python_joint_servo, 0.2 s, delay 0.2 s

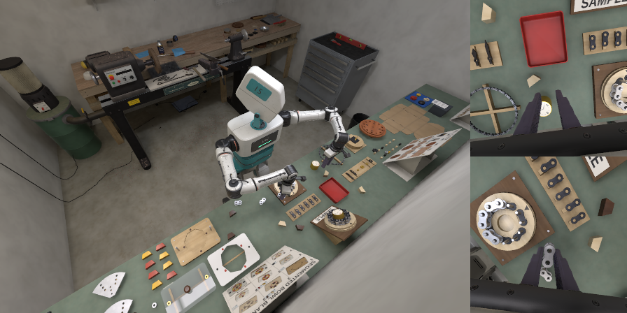R joints 98 23 -89 100 98 -93 28, 427 -60 969, 1 -1 -100, 75 -66 1, 23. L joints 100 63 -84 107 99 -103 46, 423 314 1007, 0 0 -100, 1 -100 0, 32. Torso joints 343. Base. Camera 757 -598 2095, -52 32 -79, 54 84 -1
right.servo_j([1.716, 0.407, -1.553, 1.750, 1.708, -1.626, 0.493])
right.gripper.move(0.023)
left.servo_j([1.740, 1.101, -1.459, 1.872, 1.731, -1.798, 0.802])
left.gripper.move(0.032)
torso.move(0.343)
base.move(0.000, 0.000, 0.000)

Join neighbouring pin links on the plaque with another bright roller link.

right.servo_j([1.716, 0.231, -1.556, 1.708, 1.713, -1.600, 0.667])
right.gripper.move(0.018)
left.servo_j([1.734, 1.103, -1.462, 1.874, 1.727, -1.791, 0.802])
torso.move(0.345)
